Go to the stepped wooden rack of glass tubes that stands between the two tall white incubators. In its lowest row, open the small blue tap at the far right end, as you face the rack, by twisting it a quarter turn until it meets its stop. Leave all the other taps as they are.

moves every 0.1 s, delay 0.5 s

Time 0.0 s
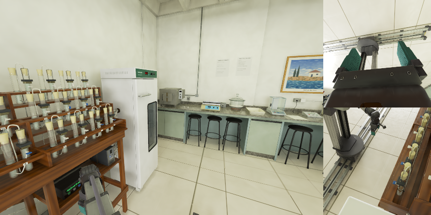C511 R406659394500600500540500591094e420610374 E433512

hold
B500498500
B500493500
B500485500
B500477500
B500470500
B500463500
B500457501
B500451501
B499446500
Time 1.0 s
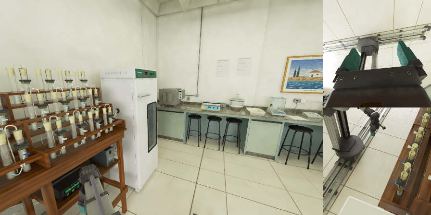C511 R406659394500600500540500591094e421610374 E433512

B499440500
B500436500
B500433501
B500430501
B500429501
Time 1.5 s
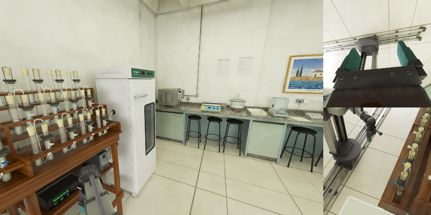C511 R406659394500600500540500591094e419610371 E433512

B499428500
B499427500
B500426500
B500428501
B499430501
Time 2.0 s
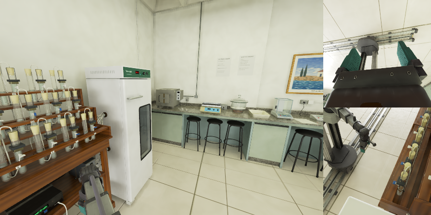C511 R406659394500600500540500591094e420610374 E433512

B499433501
B500437500
B500441500
B499445500
B499450500
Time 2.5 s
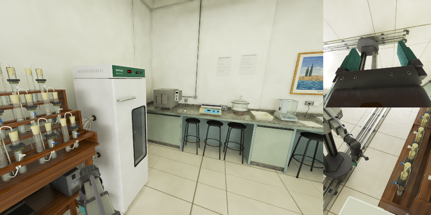C511 R406659394500600500540500591094e419610370 E433512

B500456500
B500464501
B499471501
B499477500
B500484500
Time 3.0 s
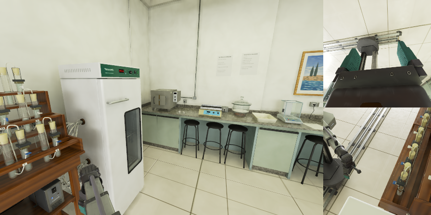C511 R406659394500600500540500591094e419610371 E433512

B500492500
hold
hold
hold
hold
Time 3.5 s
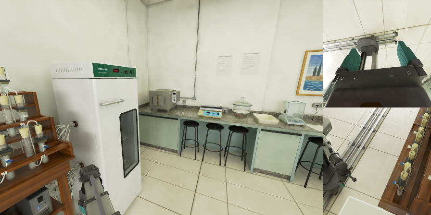C511 R406659394500600500540500591094e420610373 E433512

hold
hold
hold
E510502
E533507
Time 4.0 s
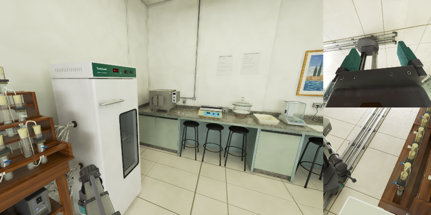C511 R406659394500600500540500591094e421610374 E433512

E567513
E600519
E622524
E629525
E619523
E595518
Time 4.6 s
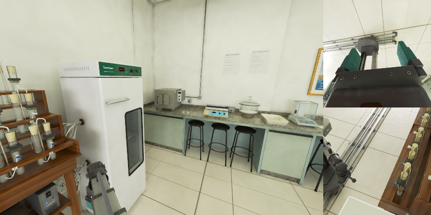C512 R417659400500600500547500588094e431610379 E437513

E559512
hold
hold
hold
hold
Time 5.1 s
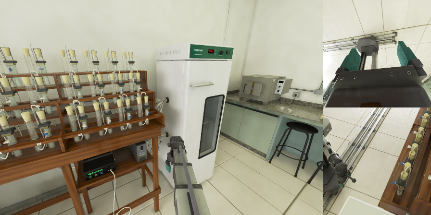C519 R531657415500600500589500545094e530608390 E473520

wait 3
R500495500e500495500
R500487500e500487500
R500478500e500480500
R500474500e500477500
R500475500e500476500
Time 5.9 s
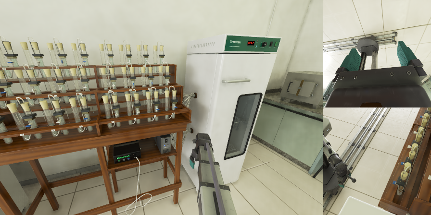C521 R558656408500600500595500531094e553607384 E481522

R500480500e500480500
R500489500e500489500
hold
hold
R495501503501502503500
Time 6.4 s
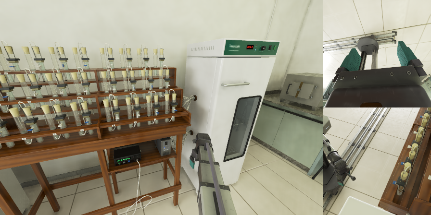C521 R558656408500600500595500531094e553607384 E481522

R489500507503505506494
R484499512504507509500
R481498516505508511490
R479497519506510512500
R479495520507510513496
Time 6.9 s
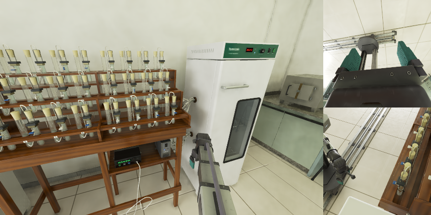C521 R558656408500600500595500531094e553607384 E481522

R479494521507510514500
R480492522507511514496
R481491523507511514500
R481490523507511514496
R483488523507510514500
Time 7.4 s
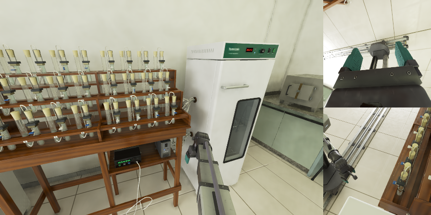C521 R550655415485599508597513519084e553607386 E481522

R484487523508510514496
R485486524507510514500
R485485524507511514496
R487484524507511514500
R490483522507511514496
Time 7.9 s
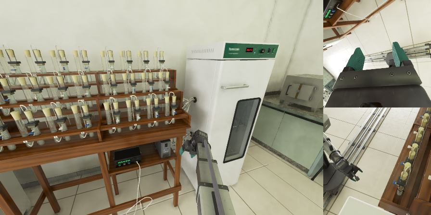C521 R539651427464589526593537503072e552607390 E481522

R492482522507511514500
R493481523508511514496
R494480524508511514500
R495479524508511514496
R496479523508511514500
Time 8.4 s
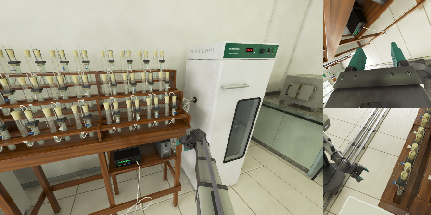C521 R532643440450575544581558492060e552607393 E481522

R498479522507511514496
R500478522507510514500
R502478522507510514496
R503478522507511514500
R504478521507511514496
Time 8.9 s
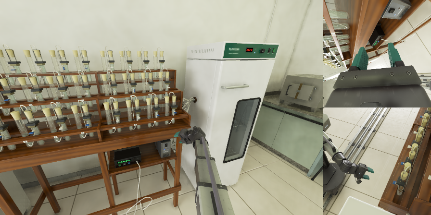C521 R529634452445555563562577487052e552607396 E481522

R506478520508511513500
R509478518508511513496
R510478516507511514500
R511478516507511514496
R511479515507511513500
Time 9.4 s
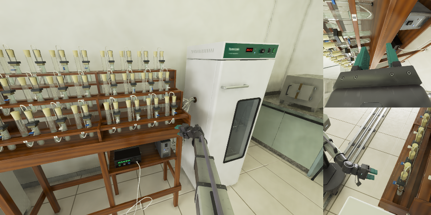C521 R529623463447534578539591487040e551607400 E481522

R511481513507510512500
R510484510506508510500
R508488508505507508500
R505493504
R502497501501501502497
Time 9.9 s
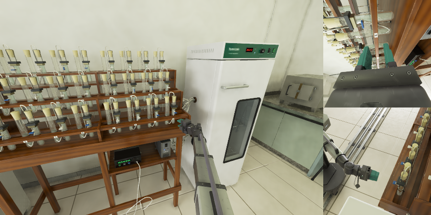C521 R534613472458512590514599493032e551607403 E481522

R501499500500500501497
hold
R500500500500500500497
R500500500500500499497
hold
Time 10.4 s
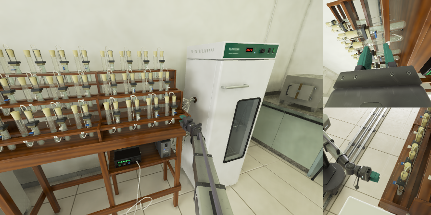C521 R538607476467500594500600500032e550607405 E481522

R500500500500500500500
hold
hold
R498500505500500500497
R495500511500500500493
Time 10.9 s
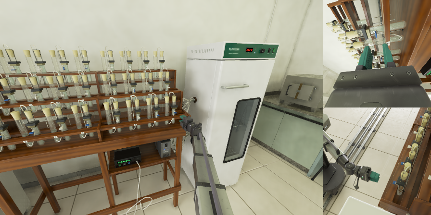C521 R538607476467500594500600500029e550607405 E481522

R491500515
R490500517
R489499517
R490500517
R491500516
R494500513
R496500507
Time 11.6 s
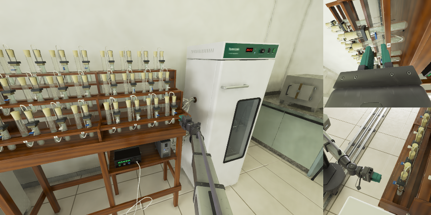C521 R537607479467500594500600500022e549607408 E481522

hold
hold
hold
hold
R500499500
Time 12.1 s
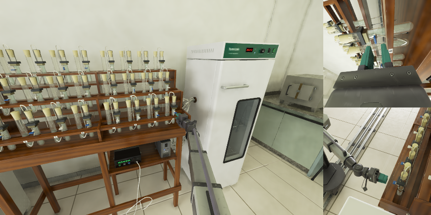C521 R531607488467500594500600500022e545607417 E481522

R500496500e500497500
R500495500e500495500
hold
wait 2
R500500501
R500500503
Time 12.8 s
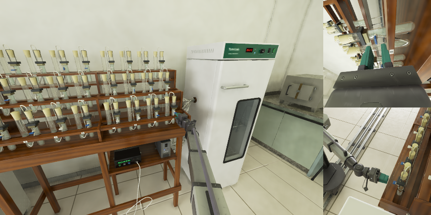C521 R531607488467500594500600500022e545607417 E481522

R499500505
R499500506
R499500505
R499500505500501500500
R498500506
R498500507
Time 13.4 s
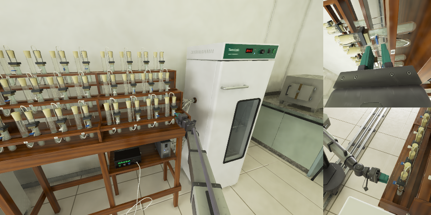C521 R531607489467500594500600500022e545607418 E481522

R499500507
R499500506
R498499506
R498500506
R499500506
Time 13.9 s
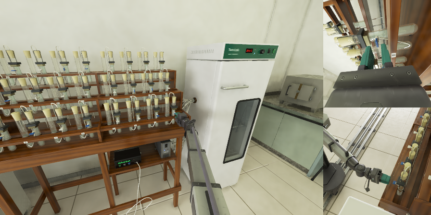C521 R531607491468500595500600500022e544607420 E481522

R499500506
R499500506
R498500506
R498500505
R498500505
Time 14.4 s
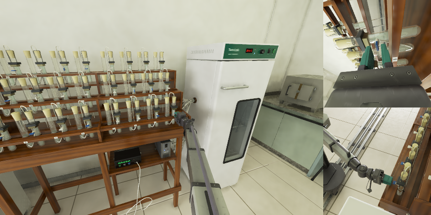C521 R530607495468500595500600500022e543607424 E481522

R498500505
R498500505
R499500503
hold
hold
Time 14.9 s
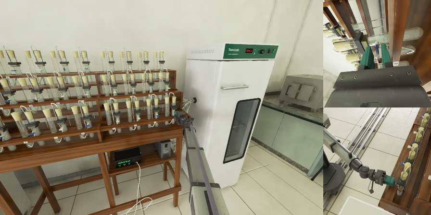C521 R529607498468500595500600500022e542607427 E481522

R501500500500500500494
R502500501
hold
hold
hold
R500500500500500500494
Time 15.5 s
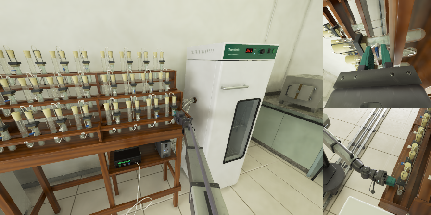C521 R528607500468500595500600500022e542607429 E481522

hold
R500500500500500500497
hold
R500499500500500500497
hold
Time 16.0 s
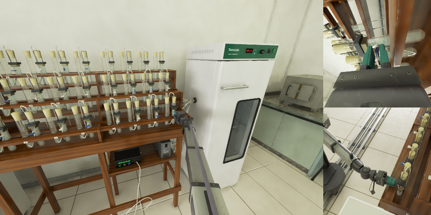C521 R529607500468500595500600500016e542607429 E481522

hold
R500500500500500500504
hold
hold
hold
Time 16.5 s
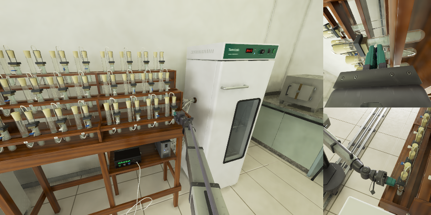C521 R529607500468500595500600500006e542607429 E481522

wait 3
R500500500501500499500
R500500500501500498500
R500500500501500497500
R500500499501500497500
R500500499502500497500
R500500499502500496500
R500500499502500496500
R500500499501500496500
R500500499501500496500
R500500498502500495500
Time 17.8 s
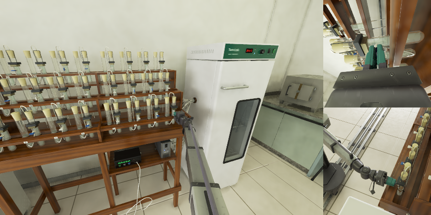C521 R529607500468500595504600501006e542607429 E481522

R500500499502500494500
R500500499502500494500
R500500499502500492500
R500500499503500491500
R500500499504500489500
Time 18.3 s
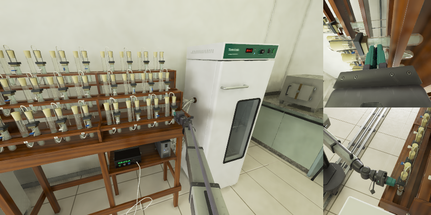C521 R529607501468500595509599504006e542607429 E481522

R500500499505500488500
R500500499505500487500
R500500499505500487500
R500500499505500487500
R500500499505500487500
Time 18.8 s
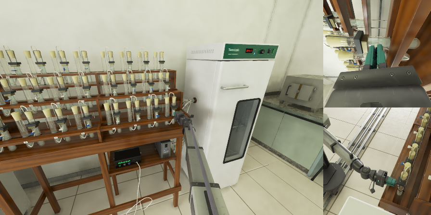C521 R529607500468500595523597507006e542607429 E481522

R500500499505500487500
R500500499505500487500
R500500499505500486500
R500500499505500486500
R499500499505500487500
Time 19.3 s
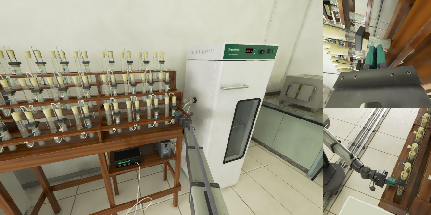C521 R529607501468500595544589514006e542607429 E481522

R499500499505500487500
R499501499505500487500
R500501499505500487500
R500501499505500486500
R500501499505500486500
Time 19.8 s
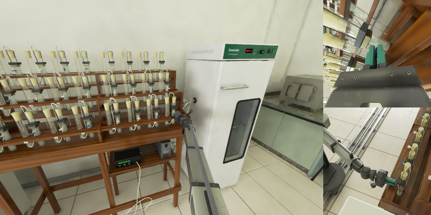C521 R528607501468500595563574521006e542607429 E481522

R500501499505500487500
R499501499505499487500
R499501499505499487500
R500501499505499487500
R500501499504500488500
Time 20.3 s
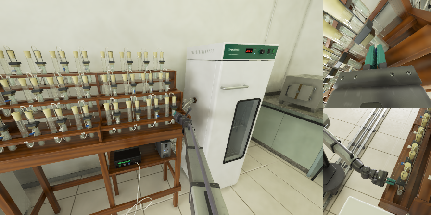C521 R528607501469500595579556526006e542607429 E481522

R500501499504500489500
R500501499503499490500
R500501498503499491500
R501501498503499492500
R501501498502499493500
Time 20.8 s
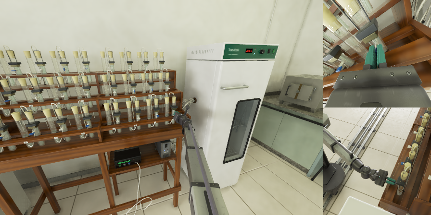C521 R528607500469500595590533530006e542607429 E481522

hold
hold
hold
R501501498500499498500
R501501498501499497500
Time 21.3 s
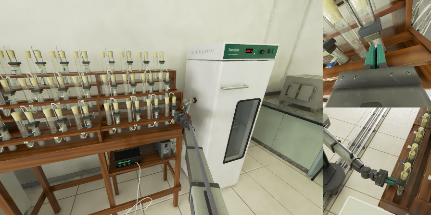C521 R528607500469500595594517531006e542607429 E481522

R501501499501499496500
R501501499501500496500
R501501499501500496500
R501501499501499496500
R501501499501499497500
R501501499501499498500
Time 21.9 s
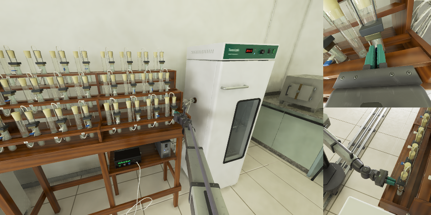C521 R528607500469500595594510531006e542607429 E481522

R501501499500499498500
R501501499500499498500
R501501499501499498500
R501501499501500498500
R501501499501500498500
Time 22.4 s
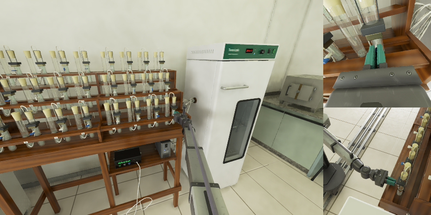C521 R528607500469500595595503531006e542607429 E481522

R501501499501499498500
R500500500500500500500
hold
hold
hold
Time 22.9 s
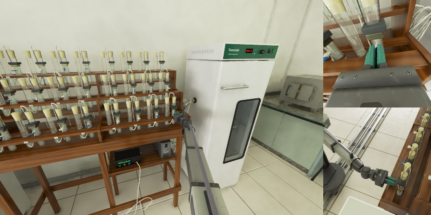C521 R528607500469500595595500531006e542607429 E481522

hold
hold
hold
R500500500500500500520
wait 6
R502500496
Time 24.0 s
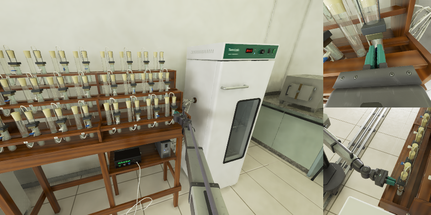C521 R528607500469499595595500531006e541607429 E481522

R503500490500500500512
R505500484
R507501480500500500526
R509501475
R510500471500500500535
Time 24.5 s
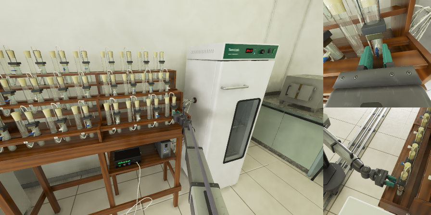C521 R528607500469499595595500531026e541607429 E481522

R510499469
R510500468500500500531
R511500467
R511500466500500500527
R510500469
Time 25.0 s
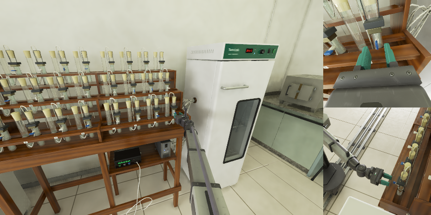C521 R531607493470500595595500530036e544607420 E481522

R509500473
R505500484
R502500494
hold
hold
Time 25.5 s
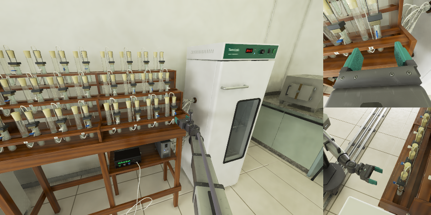C521 R537607474470500595595500530085e548607403 E481522

hold
hold
hold
hold
hold
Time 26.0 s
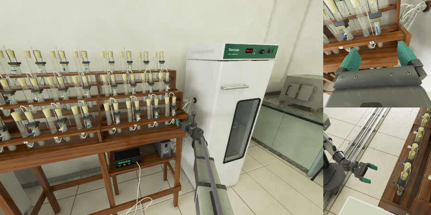C521 R539607467470500595595500530094e550607396 E481522

hold
hold
hold
hold
hold
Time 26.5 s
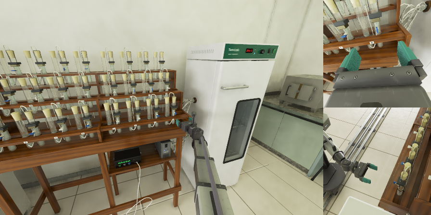C521 R539607467470500595595500530094e550607396 E481522

hold
hold
hold
hold
hold
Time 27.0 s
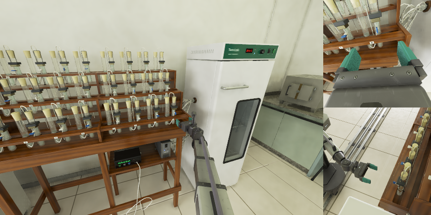C521 R539607467470500595595500530094e550607396 E481522

done
